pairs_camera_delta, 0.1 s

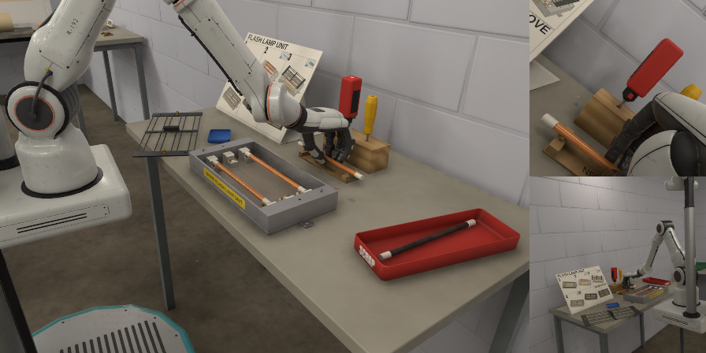R 169 -56 1154, 27 74 62, 75 -57 35, 6, tips 22 53 176, 31 81 178, 5 80 178, -18 78 173, -40 78 155. Base. Camera 506, 0 -89 -46

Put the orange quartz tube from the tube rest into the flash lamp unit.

position x=+0 y=+0 z=+0 rotation rx=+0.1 ry=+0.1 rz=+0.1 grip=-6 thumb thumb_x=+4 thumb_y=+34 thumb_z=-15 index index_x=-2 index_y=-20 index_z=-8 middle middle_x=+1 middle_y=-10 middle_z=-5 ring ring_x=+1 ring_y=-7 ring_z=-3 little little_x=+0 little_y=-1 little_z=+0 | base forward=+0 left=+0 turn_left=+0.0
